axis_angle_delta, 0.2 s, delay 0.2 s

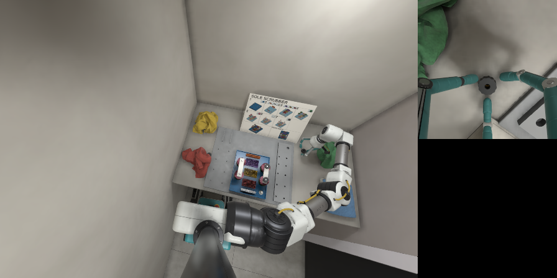R 548 -596 795, 0 0 -100, -9 100 0, 44, tips 0 -25 198, 26 15 198, -27 15 198. Base. Camera 45 -2 1913, 40 7 -92, 16 -99 -1

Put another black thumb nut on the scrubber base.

position: 0.0 0.0 -0.3; gripper: 4.8; thumb: 0.0 -0.6 0.1; index: 0.0 0.0 0.1; middle: 0.0 0.0 0.1
base: 0.0 0.0 0.0
